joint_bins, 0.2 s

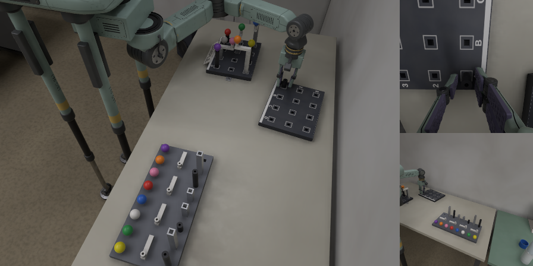R joints -68 95 85 97 85 95 67, 724 173 50, 0 0 -100, -99 12 0, 32. Torso joints 612. Base. Camera 667 -814 876, -19 60 -78, 96 28 -1

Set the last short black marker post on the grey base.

128 131 125 128 125 130 128 68 128 128 128 128
